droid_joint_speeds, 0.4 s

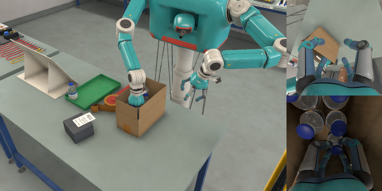R joints 73 5 -92 44 82 -57 15, 526 0 108, 13 7 -99, 73 67 15, 23, tips 0 -15 122, 22 0 123, 0 21 123, -14 0 123. L joints 54 65 -58 109 93 -72 -40, 423 230 281, -1 -35 -94, 2 94 -35, 66, tips 0 40 123, 39 0 123, 0 -39 123, -39 0 123. Torso joints 645. Base. Camera 1299 558 969, -66 -44 -61, -56 83 1

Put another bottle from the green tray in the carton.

[0.08, 0.12, -0.03, 0.24, 0.02, -0.03, 0.13, 0.51, 0.000, -0.054, 0.002, 0.047, 0.000, 0.000, 0.000, 0.056, -0.001, -0.057, 0.000, 0.003, 0.00, 0.00, 0.00, 0.00, 0.00, 0.00, 0.00, 0.48, 0.000, 0.000, 0.000, 0.000, 0.000, 0.000, 0.000, 0.000, 0.000, 0.000, 0.000, 0.000, 0.000, 0.000, 0.000, 0.000]
